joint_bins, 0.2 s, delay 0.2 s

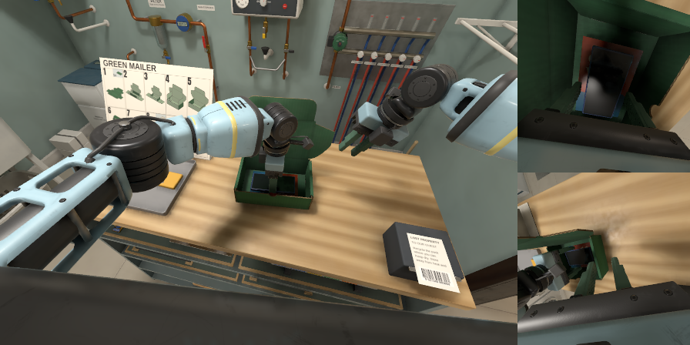R joints 98 43 -84 88 95 -71 46, 562 -189 1036, 16 37 -92, -2 -93 -38, 29. L joints 93 2 -96 57 85 -79 -36, 550 3 908, 0 0 -100, -100 2 0, 78. Torso joints 493. Base. Head 6 49. Camera 124 8 1414, 66 7 -75, 10 -100 0

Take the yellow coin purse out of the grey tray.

129 128 128 128 128 128 128 66 133 158 130 155 130 125 125 191 128 128 128 128 128 128
